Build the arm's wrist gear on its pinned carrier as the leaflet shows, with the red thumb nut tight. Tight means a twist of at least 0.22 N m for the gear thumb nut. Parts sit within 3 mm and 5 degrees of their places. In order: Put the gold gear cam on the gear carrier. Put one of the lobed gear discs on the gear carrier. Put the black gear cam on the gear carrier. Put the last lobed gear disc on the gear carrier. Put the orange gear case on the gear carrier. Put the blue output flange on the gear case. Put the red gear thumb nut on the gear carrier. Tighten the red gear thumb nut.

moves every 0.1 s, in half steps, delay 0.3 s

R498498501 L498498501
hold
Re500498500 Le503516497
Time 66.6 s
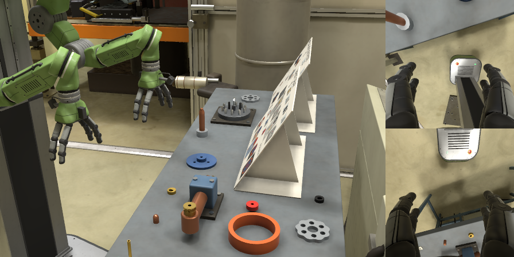C524 R413640543500600500554500584126t518426647i518574647m482574647r482426647e343602562 L464640613500600500446500416126t518574647i518426647m482426647r482574647e397596645

L497500500
R497500500
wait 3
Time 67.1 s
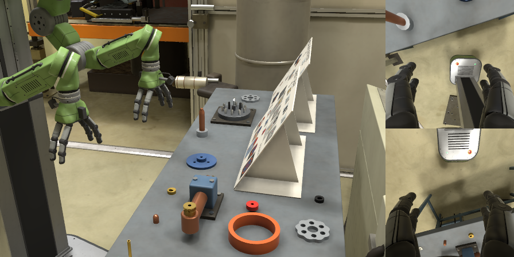C524 R413640543500600500554500584126t518426647i518574647m482574647r482426647e343602562 L464640613500600500446500416126t518574647i518426647m482426647r482574647e397598644

B503496499
B509488498
B517478497
B525468496
B531459494
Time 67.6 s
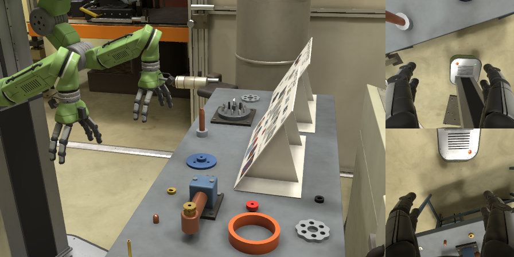C524 R413640542500600500555500584126t518426647i518574647m482574647r482426647e343602560 L464640612500600499445499416126t518574647i518426647m482426647r482574647e397598642

B536453493
B538450493
B539449493
B537451494
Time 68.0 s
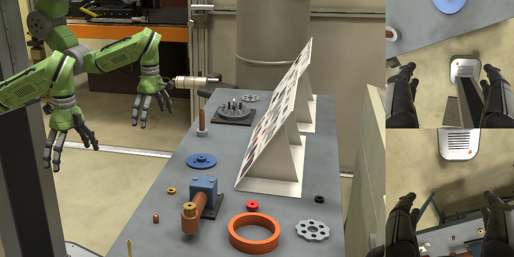C524 R413640523500600500556500583126t518426647i518574647m482574647r482426647e344602540 L465640592500600500444500417126t518574647i518426647m482426647r482574647e399598621

B533456494
B528463495
B522472496
B514482497
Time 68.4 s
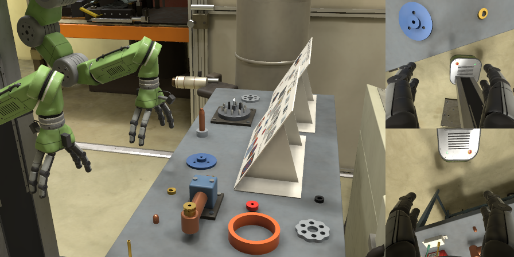C524 R414640494500600500557500582126t518426647i518574647m482574647r482426647e344602514 L467640562500600500443500418126t518574647i518426647m482426647r482574647e401598594

hold
hold
hold
L506498501t500494500i500506500m500506500r500494500 B500499500
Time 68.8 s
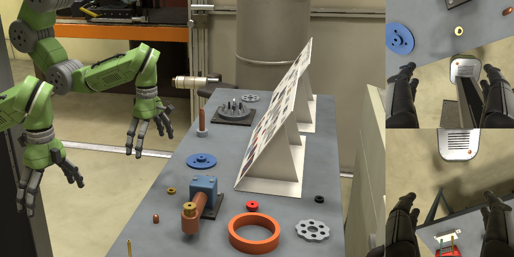C524 R413640479500600501558500581126t518426647i518574647m482574647r482426647e344602503 L467640547500600500442500419126t518574647i518426647m482426647r482574647e401598583

L515498487t500489500i500511500m500511500r500489500
L526498475500506500500t500489500i500512500m500512500r500489500e527490485
L534496469500518500500t500491500i500511500m500511500r500489500
L540496467499540498500t500494500i500511500m500511500r500489500
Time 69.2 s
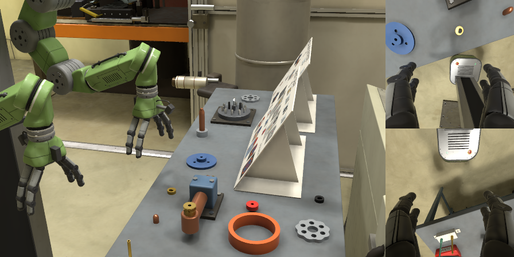C524 R413640482500600500558500581126t518426647i518574647m482574647r482426647e344602503 L468640548500600499442499419124t518570647i518430647m482430647r482570647e403598582

L537502467499560498500t500495500i500511500m500511500r500489500
L530508467499568498500t500495500i500511500m500511500r500489500
L523516471499568498500t500493500i500511500m500511500r500489500
L514530476499558498500t500492500i500511500m500511500r500489500
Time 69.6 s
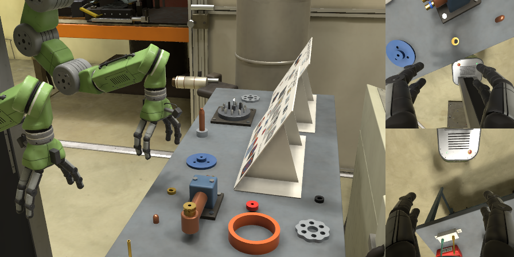C524 R413640480500600500558500581126t518426647i518574647m482574647r482426647e344602503 L476640541500600500426500433097t518558647i518445647m482445647r482555647e412597577

L509542482499542498500t500491500i500512500m500512500r500489500
L502534490499524498500t500491500i500512500m500512500r500488500
L500518497499512498500t500491500i500512500m500512500r500488500
L498506501t500492500i500511500m500511500r500488500
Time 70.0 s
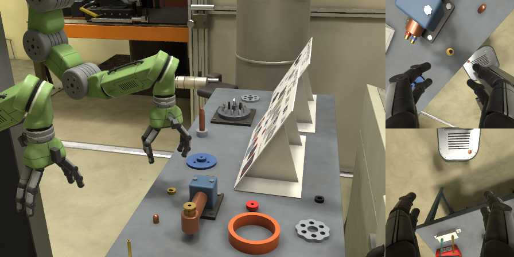C524 R413640480500600500558500581126t518426647i518574647m482574647r482426647e344602503 L480645535499600500404499472074t518549647i518459647m482459647r482542647e416601573

L498502501t500489500i500506500m500506500r500494500
L498500501500500500500t500488500i500504500m500504500r500496500
Lt500498499i500503499m500503499r500497499
Lt500491497i500517495m500517495r500483495
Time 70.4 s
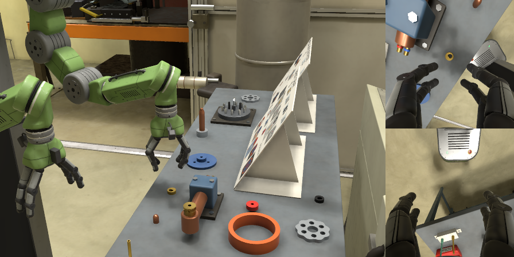C524 R413640480500600500558500581126t518426647i518574647m482574647r482426647e344602503 L481649534500600499402500480049t518538647i518472647m482472647r482528647e416602573

Lt500496500i500501500m500501500r500499500
Li500496501m500496501
Lt500499501
hold
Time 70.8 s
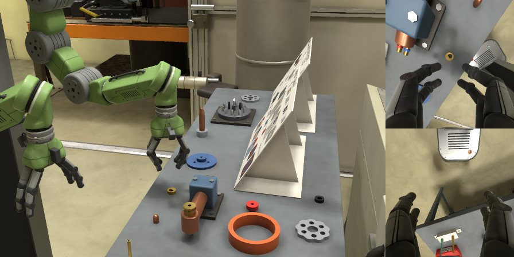C524 R413640480500600500558500581126t518426647i518574647m482574647r482426647e344602503 L481649534500600500402500480028t518527645i518482645m482482645r482518645e416602573

hold
Lr500501500
L497498500
L497496500500504500500e502508499
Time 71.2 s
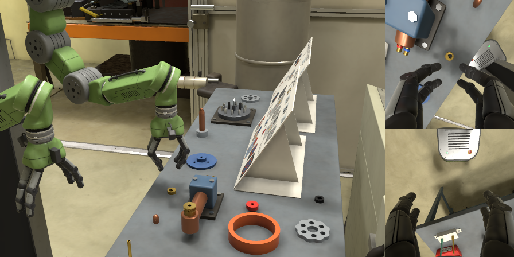C524 R413640480500600500558500581126t518426647i518574647m482574647r482426647e344602503 L481649534500600500402500480034t518525646i518475646m482475646r482524647e416602573

L497496500500514500500
L499496498500534500500
L497498497500556500500
L496498495500576500500
L498498494500592500500
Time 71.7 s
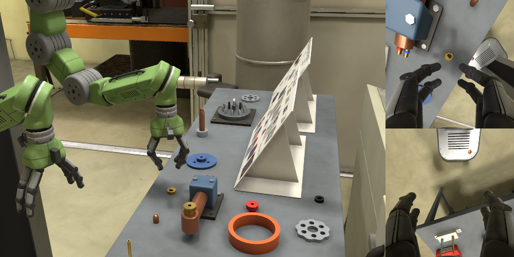C524 R413640480500600500558500581126t518426647i518574647m482574647r482426647e344602503 L481648534500600500400500492034t518525646i518475646m482475646r482525647e417603573

L498498494500600500500
L496500493499602498500
L496498493499600498500
L496500495500600500500
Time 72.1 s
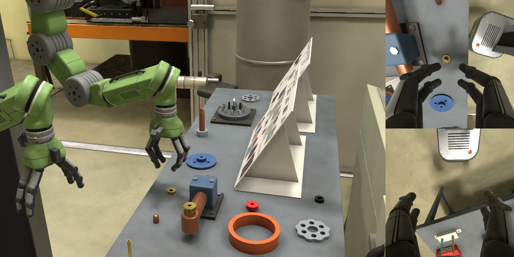C524 R413640480500600500558500581126t518426647i518574647m482574647r482426647e344602503 L480648532499600500416500554034t518525646i518475646m482475646r482525647e417605572

L498498494502602499500
L498498494502602499500
L496498493500602500500
L496500493500602500500
